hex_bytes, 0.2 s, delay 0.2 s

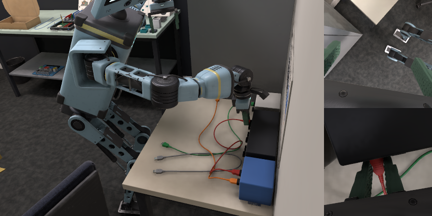R 264 770 976, 15 99 -5, -35 0 -94, 19. L -41 497 1394, 6 95 -32, -99 0 -17, 110. Base. Camera 819, -6 56 82, 99 11 0

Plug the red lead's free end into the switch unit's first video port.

80B7FD80D7F08C57FCFFF800800800800800800000800800800
